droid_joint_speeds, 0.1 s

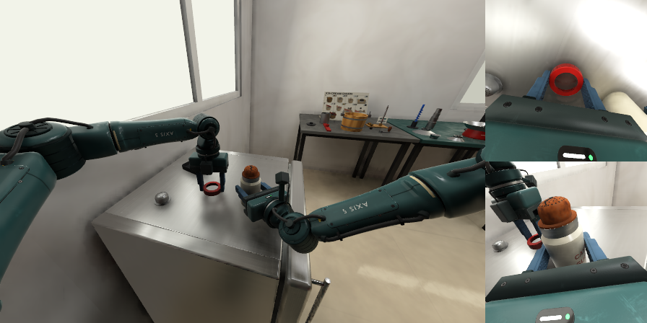R joints 107 16 -126 115 -11 -58 -54, 515 73 905, 79 59 -14, 60 -80 0, 60. L joints 105 36 -103 83 -77 88 52, 529 200 874, 0 0 -100, 13 -99 0, 59. Torso joints 252. Base. Camera 119 17 1207, 87 17 -47, 19 -98 0

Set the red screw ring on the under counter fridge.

[0.00, 0.00, 0.00, -0.01, 0.00, 0.01, 0.00, 0.55, 0.00, 0.00, 0.00, -0.01, 0.00, 0.00, 0.00, 0.56, 0.000, 0.000, 0.000, 0.00]
